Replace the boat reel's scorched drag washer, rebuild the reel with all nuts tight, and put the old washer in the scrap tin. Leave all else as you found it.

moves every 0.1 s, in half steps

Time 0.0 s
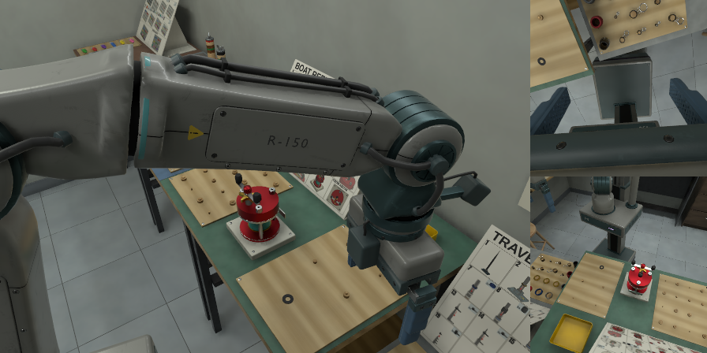C537 R529609329501600500532500405110e445533307

hold
R497502508500502500500
R490504520501504502500
R480506543499508503500
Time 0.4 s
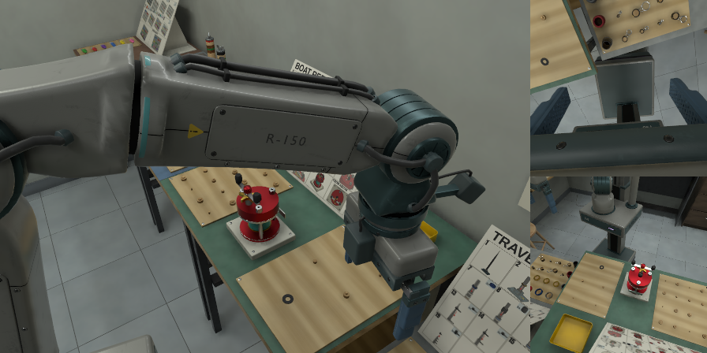C537 R528609331500600500531500405110e445533307

R472510562498510501500
R465514581500514500500
R460516592500516500500
R458516597500518500500
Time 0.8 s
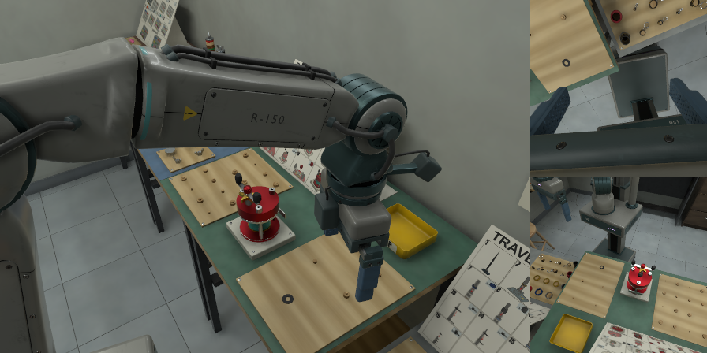C537 R521612348500600500521500402110e444533310

R457518600500518500500
R456518598500518500500
R456518598500518500500
R458516597500518500500
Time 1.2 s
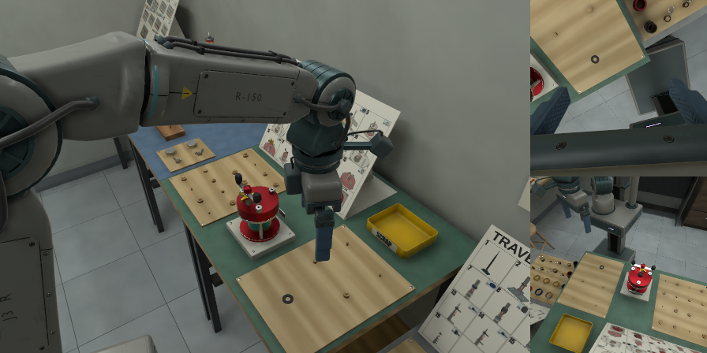C537 R512616369500600499508499400110e444534316

R459516599502518499500
R456518598502516499500
R456518598500516500500e494518558
R457518600500518500500
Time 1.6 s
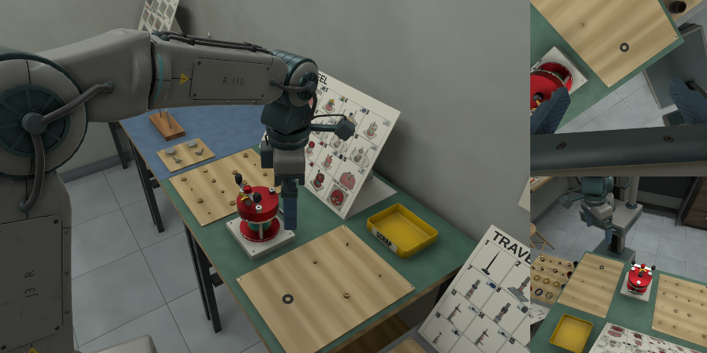C537 R503619389500600499495499400110e444537326

R457518600500518500500
R458516597502518499500
R458516597502518499500
R457518600500518500500
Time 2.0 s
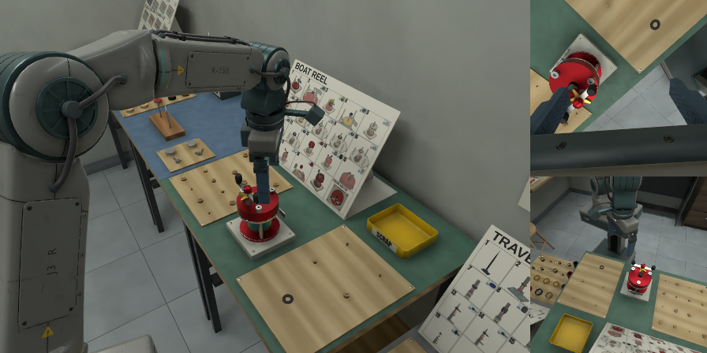C537 R494623409500600500482500402110e443543339

R457518600500518500500
R460516594500516500500
R464514583502514499500
R470512567503512501500
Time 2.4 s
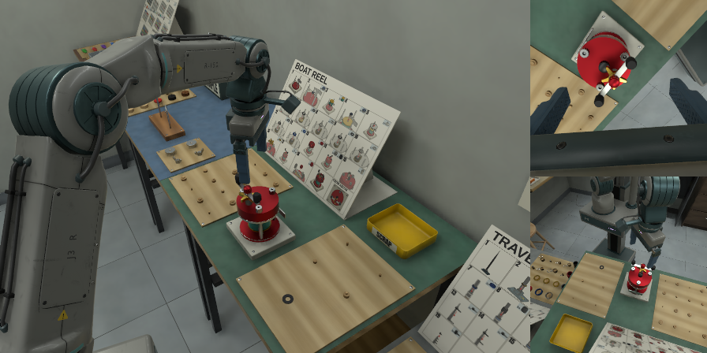C537 R486626428500600499471500404110e442551352

R477510551503510501500
R487504528
R494502512
hold
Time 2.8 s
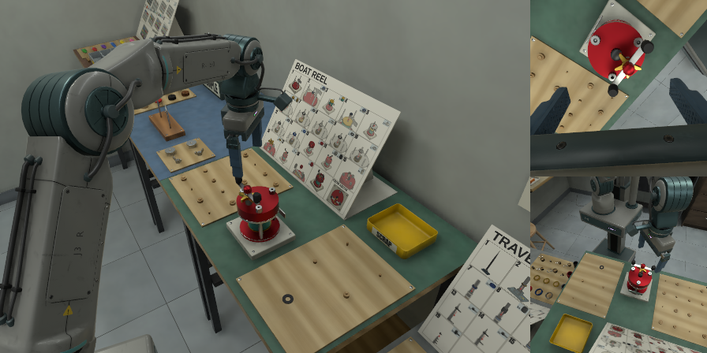C537 R483627433500600500468500405110e441555357

R502500499500500500500
hold
R501500497500500500460
R500504496500522500460
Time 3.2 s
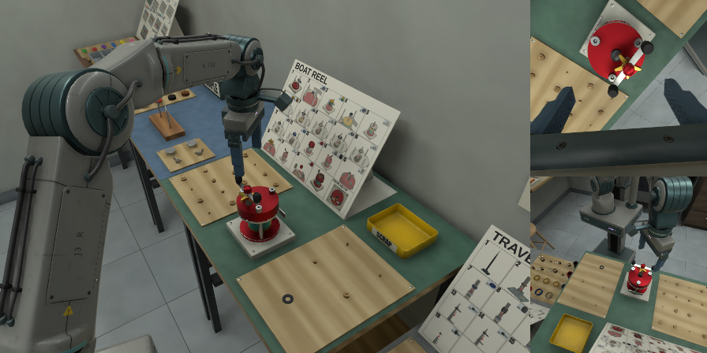C537 R484627433500600500467500406083e441555357

R497514493500558500460
R494522492499586498460e473504508
R495526489499600498500e469504510
R495526489500602500500e469506510
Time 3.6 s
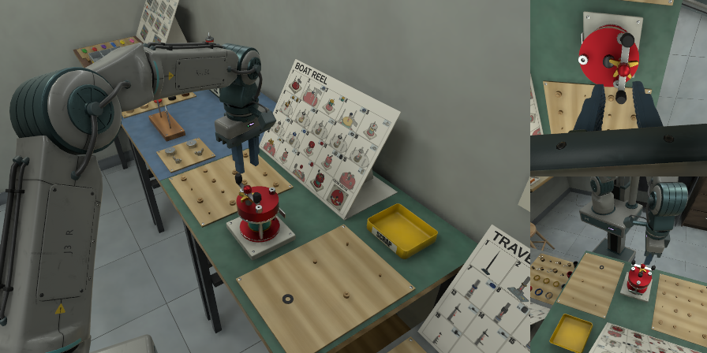C537 R482632432500600500419500442030e437555358

R497528488500602500500e474506510
R497530493499602498500
R497532495499602498500
R498536496500578500500
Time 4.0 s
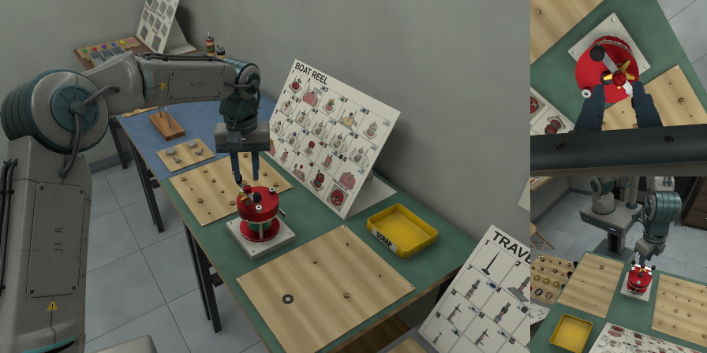C537 R482638430500600500400500509030e432557361

R501538497500538500500
R501532497500510500500
R500524500
R500514500
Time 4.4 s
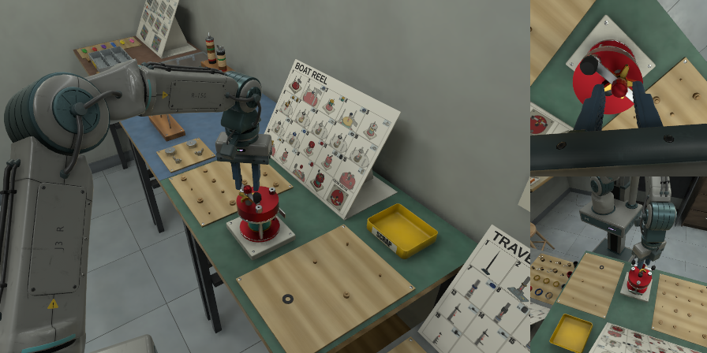C537 R482644430500600500402500518030e431559363

R500506500
hold
hold
R500500500500500500470
hold
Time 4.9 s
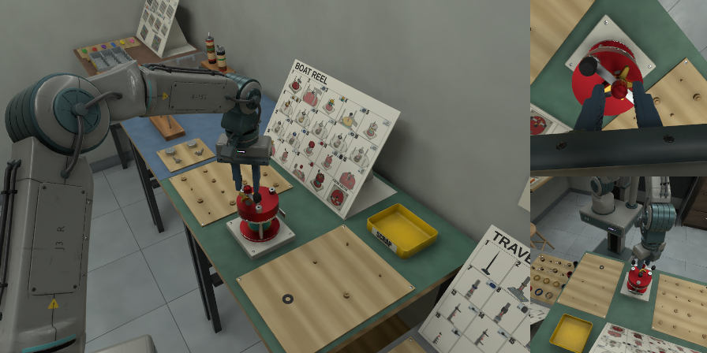C537 R482645430499600500402500518019e431559363

hold
hold
R502500499500490500500
R500500500500452500500
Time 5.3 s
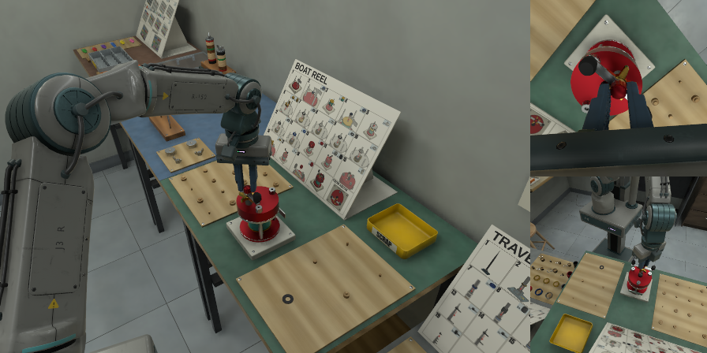C537 R482645430500600500401500512018e431559363

R499500498500412500500
R497500499500392500500
R497500499501390502500
R499500498501390502500
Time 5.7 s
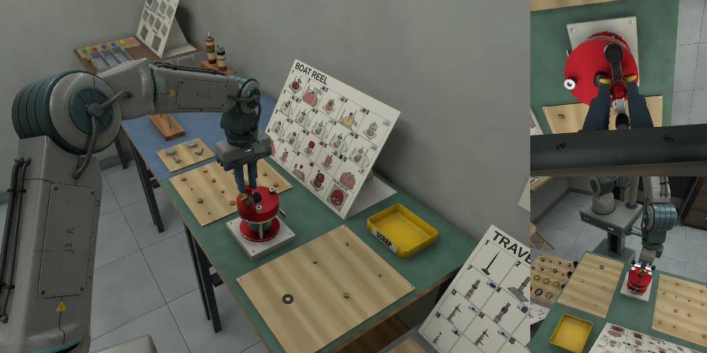C537 R482645430500600500419500442018e436557360

R499500498501388502500
R499500498501388502500
R499500498501390502500e520494491
R499500498501390502500
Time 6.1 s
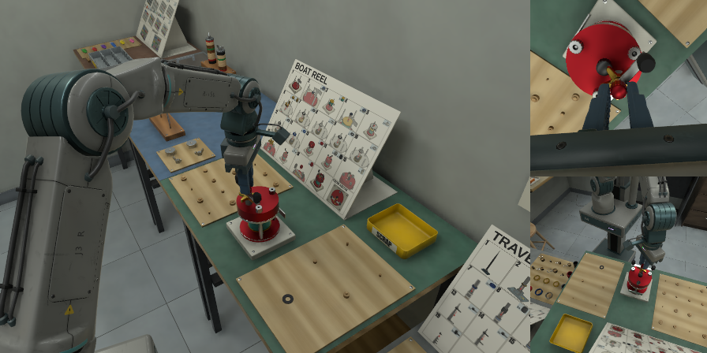C537 R481645430500600500483500401018e441555358

R499500498500388500500
R499500498500388500500
R499500498501390502500
R499500498499390503500
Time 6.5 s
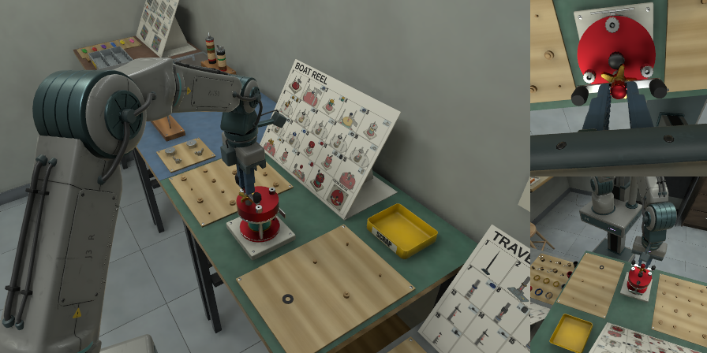C537 R482645430500600500558500419018e446554355

R499500498499390503500
R499500498501388502500
R499500498501388502500
R499500498501390502500
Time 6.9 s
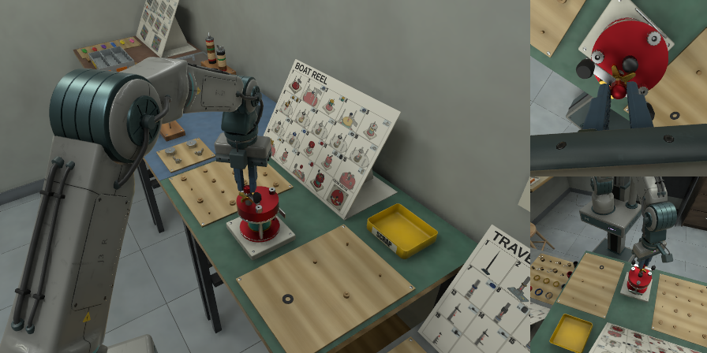C537 R482645430500600500599500484018e451554353

R499500498501390502500
R499500498499390503500
R499500498499388503500
R500500500499388503500e522504494
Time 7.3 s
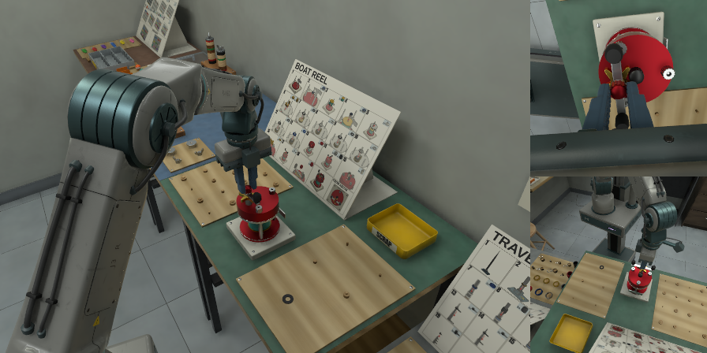C537 R482645430501600500581499559018e457554351

R498500501499390503500
R498500501499390503500
R498500501499390503500
R498500501501388502500
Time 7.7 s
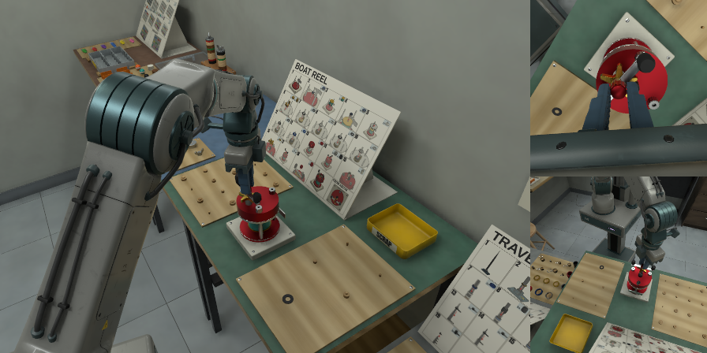C537 R482644430500600500517500599018e461555350

R498500501501388502500
R498500501499390503500
R498500501499400503500
R497500499501436502500
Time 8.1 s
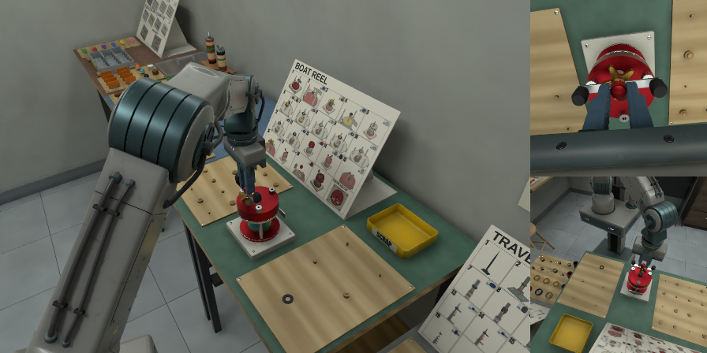C537 R482644430500600500446500584018e467557348

hold
hold
R497500499501508502515
R497500499500544500511
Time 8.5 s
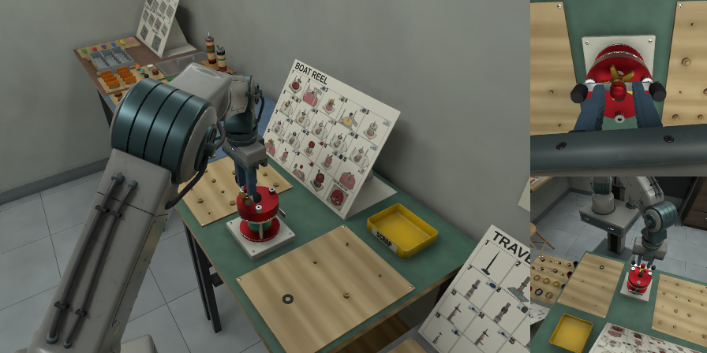C537 R481644430500600500446500584030e468557348

R500500500500584500500
R502500499500608500500
R502500499500612500500
R501500497499612498500
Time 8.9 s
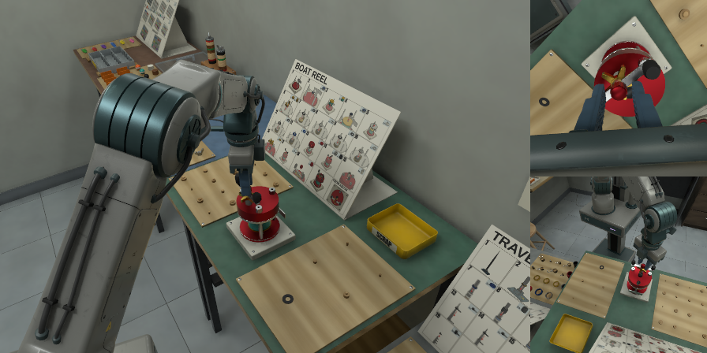C537 R482645430500600500517500599029e463556349

R500500500499610498500
R500500500499610498500
R500498500500610500500e468496511
R500498500500612500500
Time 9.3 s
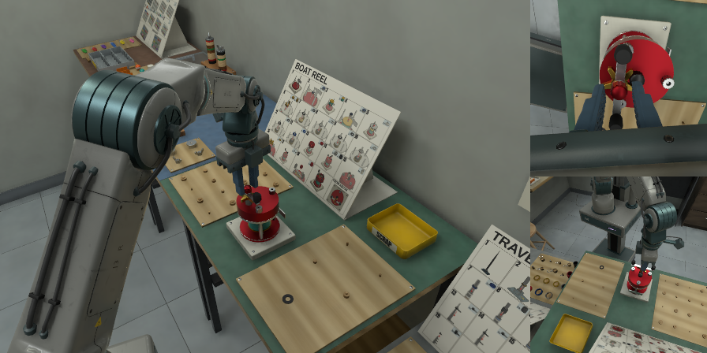C537 R482645430499600500582500558029e458555351

R500498500499612498500
R502500499499610498500
R500500500499610498500
R500500500500610500500
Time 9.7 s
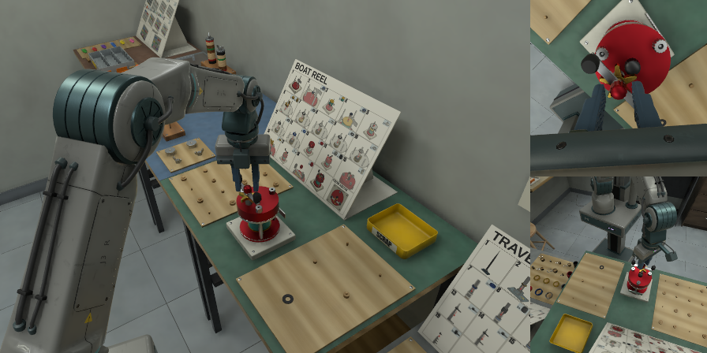C537 R482644430500600500599500483029e452554353

R500500500500610500500
R501500497500612500500
R499500498499612498500
R500500500499610498500
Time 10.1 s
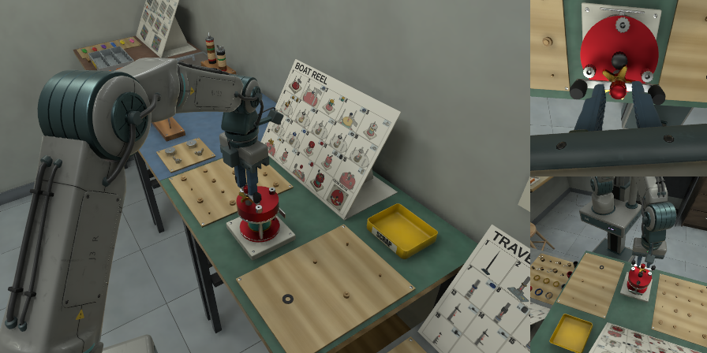C537 R482645430500600500557500418029e447554355

R500500500500610500500
R500500500500610500500
R500500500500612500500
R500500500499612498500e467508515
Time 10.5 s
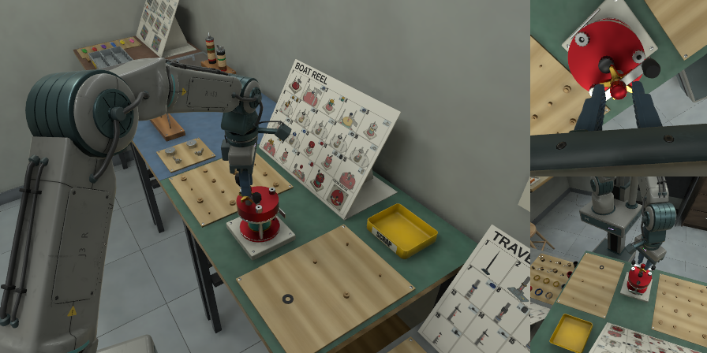C537 R482645430500600500482500402029e443555357

R500500500499610498500
R500500500499610498500
R500500500500604500500
R502498499500568500500
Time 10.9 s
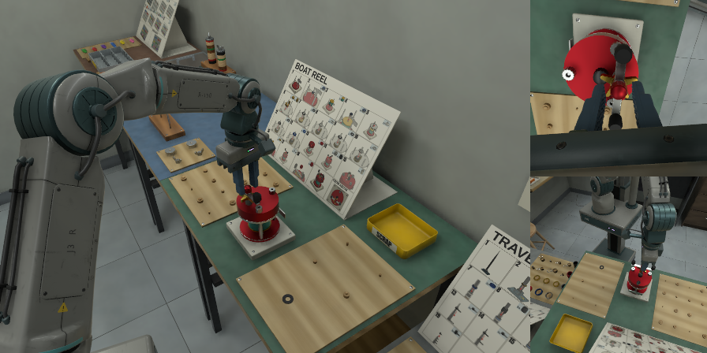C537 R482645430500600500421500439029e437557360

R499498498
hold
hold
R500500500500500500471
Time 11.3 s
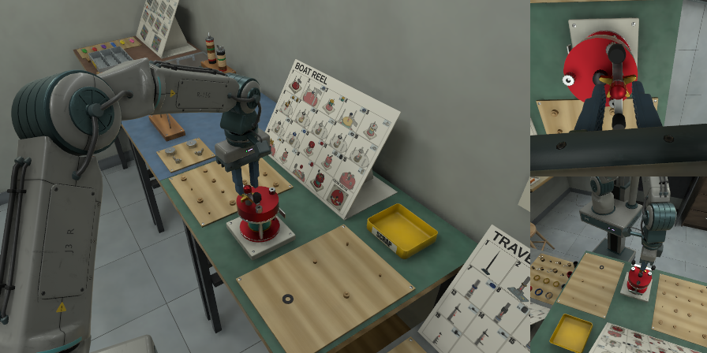C537 R481645430500600500418500443028e436557360

hold
hold
hold
R500500500500492500500
R500500500500456500500
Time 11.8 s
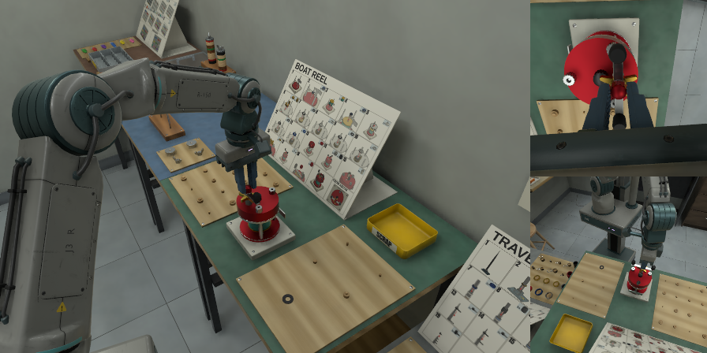C537 R482645430500600500419500442018e436557360

R500498500500416500500
R500498500501394502500
R500498500501390502500
R500498500501388502500
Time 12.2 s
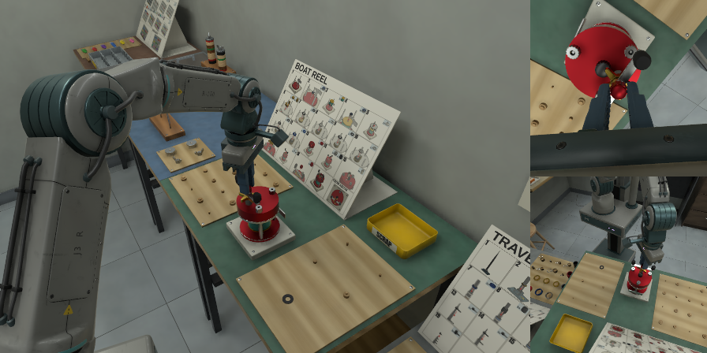C537 R482644430500600500472500404018e441556358

R500498500501388502500
R500498500501390502500
R500498500501390502500e520496491
R500498500501390502500
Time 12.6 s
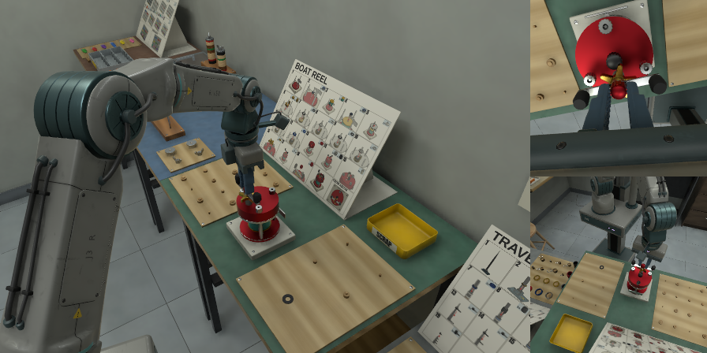C537 R482644430500600500548500412018e446555356

R500498500501388502500
R500498500501388502500
R500500500501390502500
R500500500501390502500
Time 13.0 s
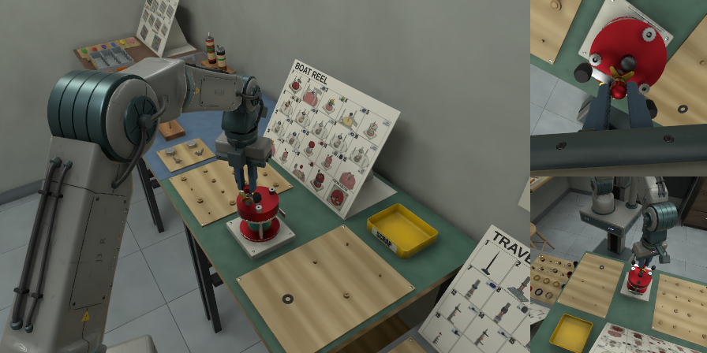C537 R482644430500600499596500472018e451554354

R500500500501390502500
R500500500502388504500
R500500500502388504500
R500500500501390502500
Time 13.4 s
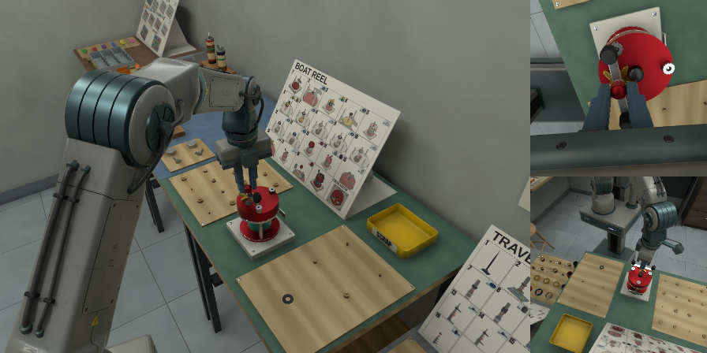C537 R482644430500600500587500549018e456554351

R500500500501390502500
R500498500501390502500e521504492
R500498500501388502500
R500498500500388500500
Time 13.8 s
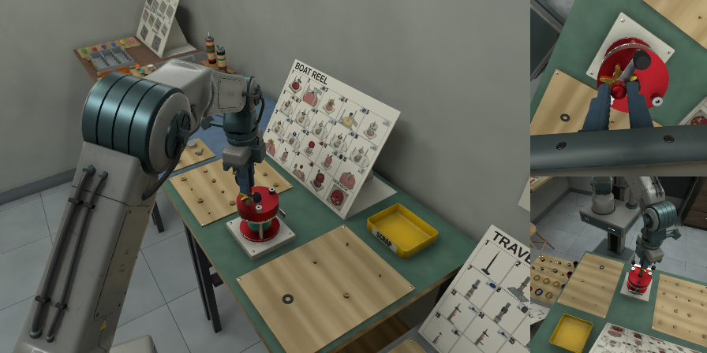C537 R482644430500600500528500596018e461555350

R500498500500390500500
R500498500500390500500
R500498500499396503500
R500498500499432503500
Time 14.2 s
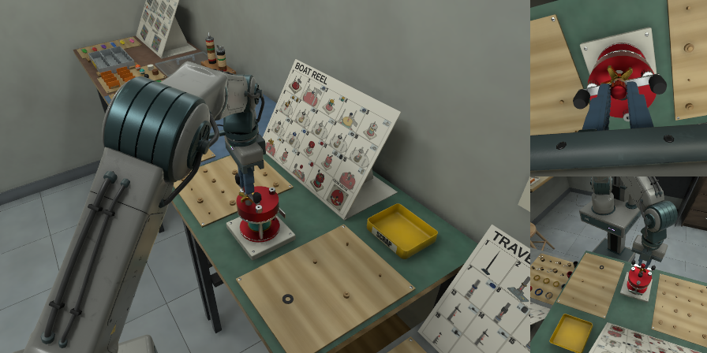C537 R482644430500600500453500588018e467557348

R500498500500472500500
hold
hold
R499500498500544500514
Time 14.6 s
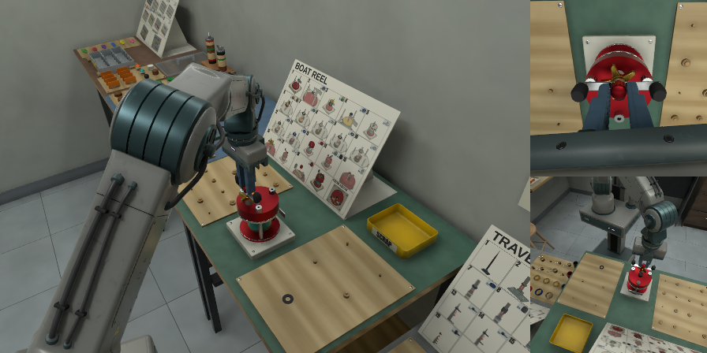C537 R482644430500600500442500582018e468557348

R499500498500588500511
R500500500499610498500
R500500500499612498500
R500500500499612498500
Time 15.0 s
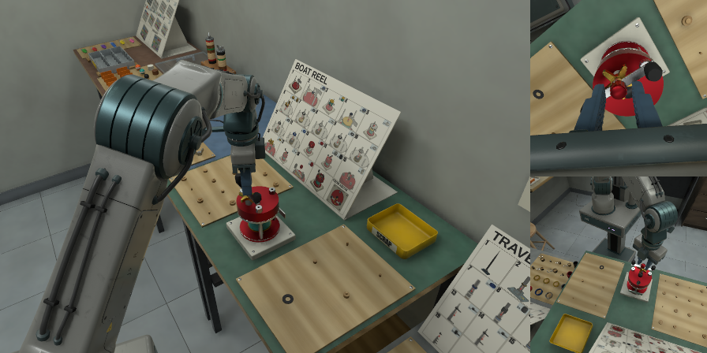C537 R482644430500600500507500600029e463556349

R499500498500612500500
R500500500500610500500
R500500500499610498500
R500500500499610498500e468494511
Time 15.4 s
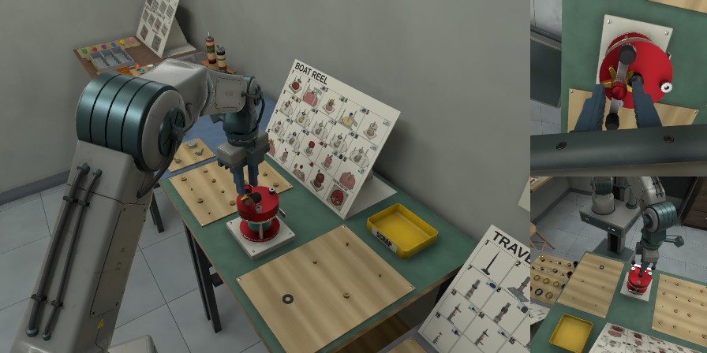C537 R482644430500600500576500565029e458555351

R500498500499612498500
R500498500500612500500
R500500500500610500500
R499502498499610498500
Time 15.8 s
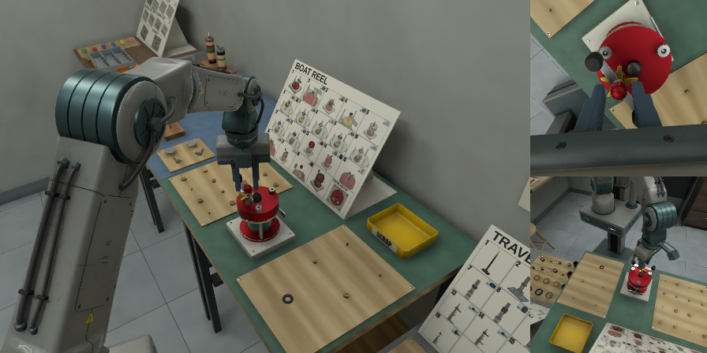C537 R482644430500600500600501492029e452554353

R499500498499610498500
R500500500500610500500
R502500499500610500500
R502500499500612500500
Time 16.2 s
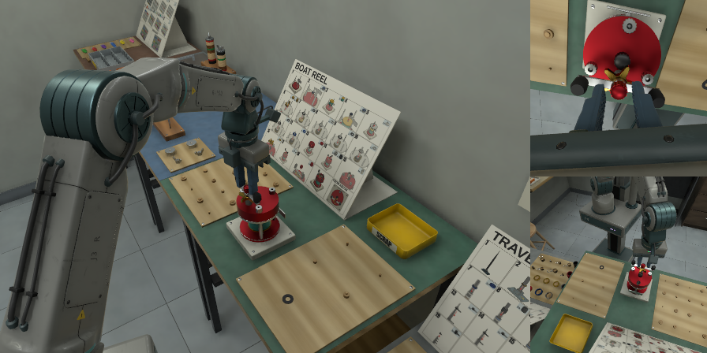C537 R482644430500600500566500424029e447554355

R500498500499612498500
R500498500499610498500
R500500500500610500500e469506515
R500500500500610500500
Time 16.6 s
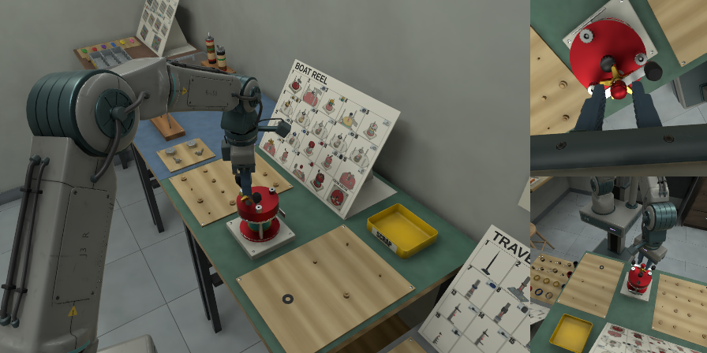C537 R482644430500600500493500400029e442555357

R499500498500610500500
R500500500499610498500
R500500500499612498500
R500500500500612500500
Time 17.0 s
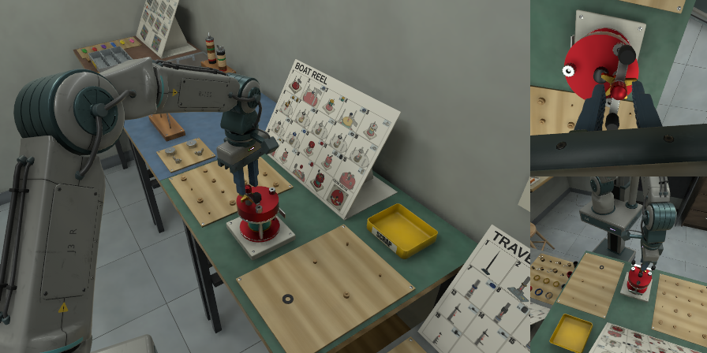C537 R482644430500600500424500435029e436557360

R499500498500610500500
R502500499500610500500
R500500500499604498500
R500500500499568498500
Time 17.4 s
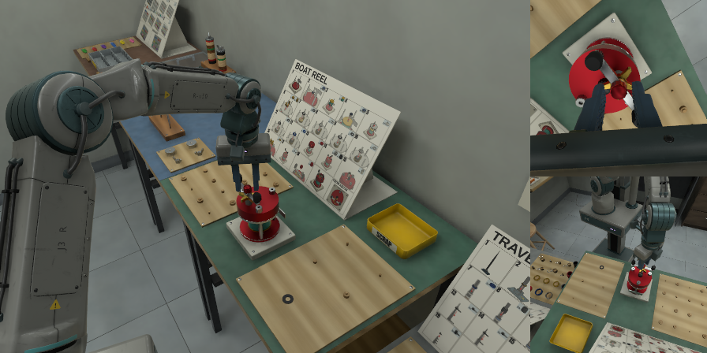C537 R482644430500600500400500506029e432559362

hold
R500500500500504500500
hold
R500498500500500500471
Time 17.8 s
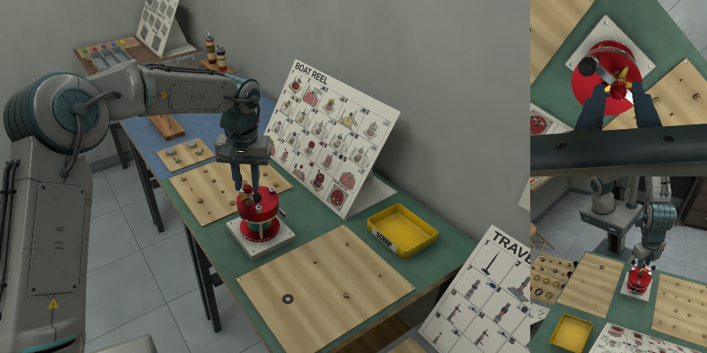C537 R481644430500600500402500518029e431559363

hold
hold
hold
R500500500500492500500
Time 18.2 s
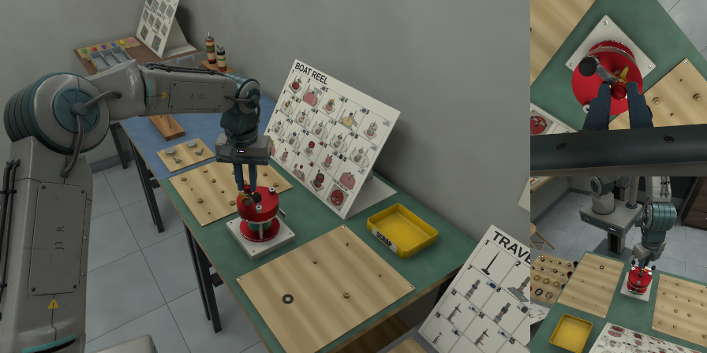C537 R482644430500600500402500518018e431559363

R500500500500456500500
R502500499501416502500
R502500499501394502500e521490488
R502500499501390502500
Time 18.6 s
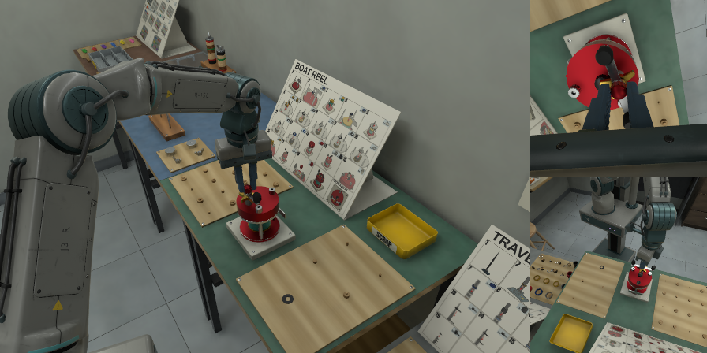C537 R482644430500600500408500461018e434558361

R500500500501388502500
R500500500501388502500
R500500500501390502500
R500500500501390502500
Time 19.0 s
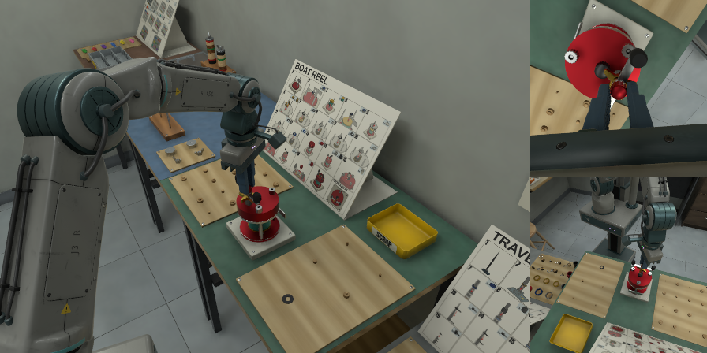C537 R482644430500600500463500407018e439556358

R500500500500390500500
R500500500500388500500
R500500500500388500500
R500500500499390503500
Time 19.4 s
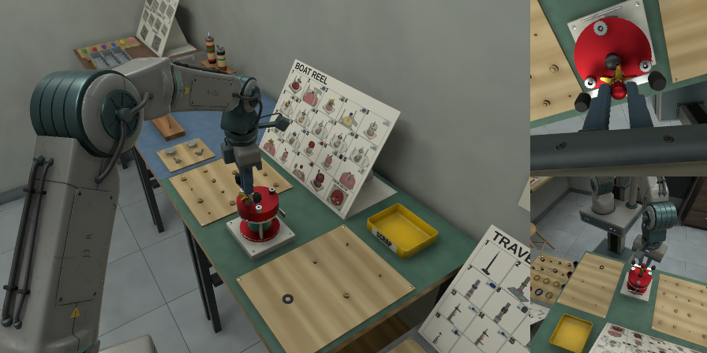C537 R482644430500600500540500408018e445554356

R500500500499390503500
R500500500501390502500
R500500500501388502500e518498491
R500500500501388502500
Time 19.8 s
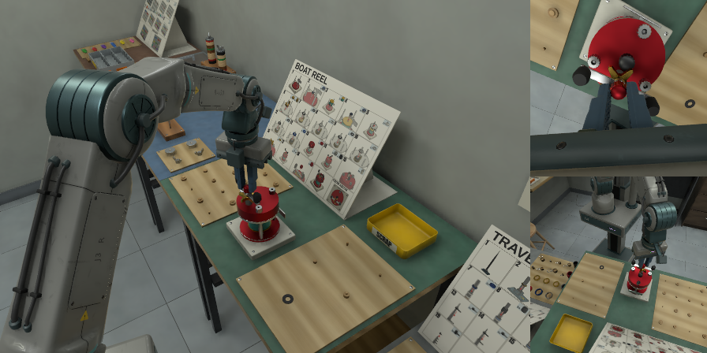C537 R482644430500600500593500463018e450554354

R500500500501390502500
R500500500501390502500
R500500500501390502500
R500500500501390502500
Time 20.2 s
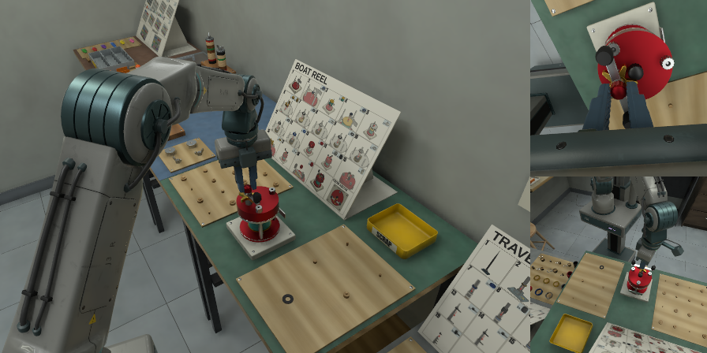C537 R482644430500600500592500539018e455554352

R500500500501388502500
R500500500501388502500
R500500500501390502500
R500500500501390502500
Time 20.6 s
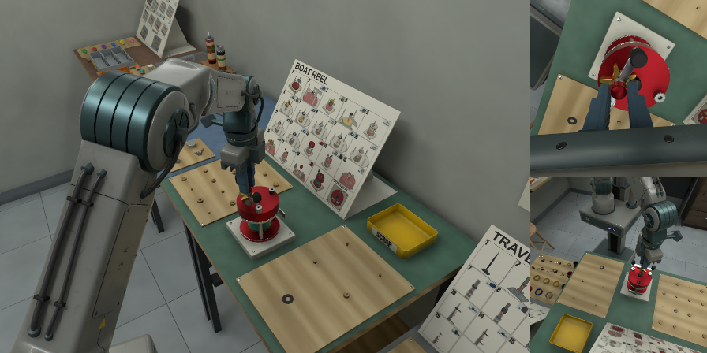C537 R482644430500600500537500593018e460555350

R500500500499390503500
R500500500499388503500
R500500500501388502500
R500500500501396502500e519506493
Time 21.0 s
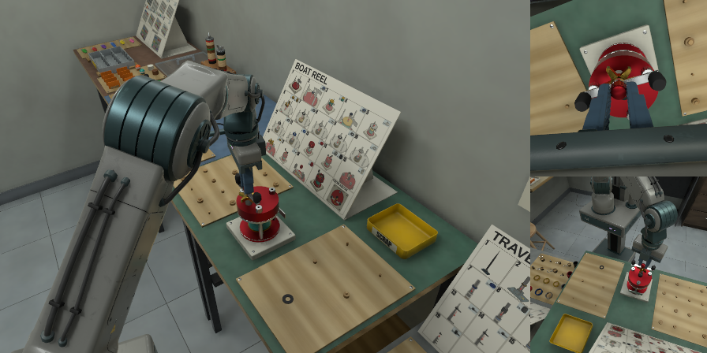C537 R482644430500600500460500592018e466556348

R500500500500434500500
R500500500500474500500
hold
hold
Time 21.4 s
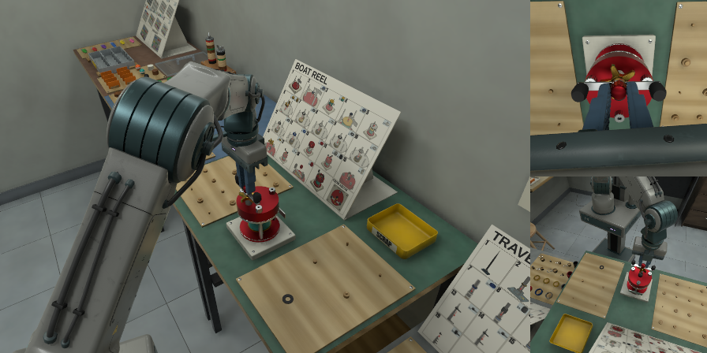C537 R482644430500600500443500582017e467557348

R500500500500544500515
R500500500500588500512
R500500500499610498500
R499498498499610498500
